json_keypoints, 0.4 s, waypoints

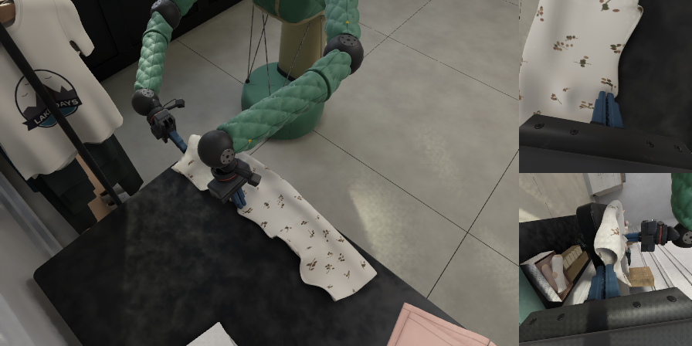R 975 354 830, 10 97 -21, 1 21 98, 3. L 1002 626 853, -5 28 -96, 100 0 -5, 2. Camera 1303 955 1680, -41 -36 -84, -67 74 2
{"right": {"points": [962.9, 237.3, 855.9, 974.7, 351.4, 818.8, 975.0, 356.4, 841.5]}, "left": {"points": [1007.3, 592.8, 968.5, 1012.8, 626.0, 852.8, 990.7, 626.0, 853.9]}}

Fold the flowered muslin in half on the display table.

{"right": {"points": [963.2, 238.5, 855.0, 975.1, 352.7, 818.9, 975.5, 357.1, 838.4]}, "left": {"points": [1008.7, 592.6, 967.7, 1026.3, 625.7, 851.4, 980.2, 625.7, 853.6]}}
